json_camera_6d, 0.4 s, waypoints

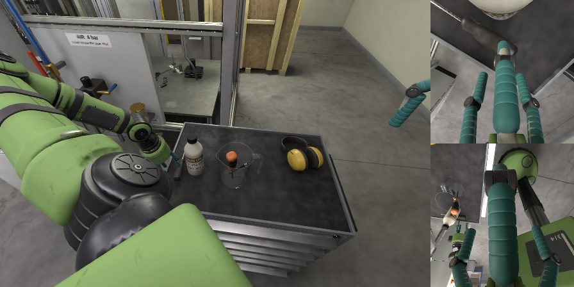R 281 8 230, 0 68 73, 60 59 -55, 102. L -167 93 699, 21 60 77, 80 34 -49, 52. Camera 645, 0 -68 -73
{"right": {"position": [0.281, 0.008, 0.230], "rotation": [0.801, -0.438, 0.409, 0.599, 0.585, -0.546], "gripper": 0.102}, "left": {"position": [-0.167, 0.093, 0.699], "rotation": [0.557, -0.725, 0.405, 0.803, 0.345, -0.486], "gripper": 0.052}}

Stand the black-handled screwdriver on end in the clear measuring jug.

{"right": {"position": [0.281, 0.008, 0.230], "rotation": [0.801, -0.438, 0.408, 0.599, 0.585, -0.547], "gripper": 0.102}, "left": {"position": [-0.148, 0.126, 0.740], "rotation": [0.536, -0.734, 0.416, 0.817, 0.328, -0.474], "gripper": 0.052}}
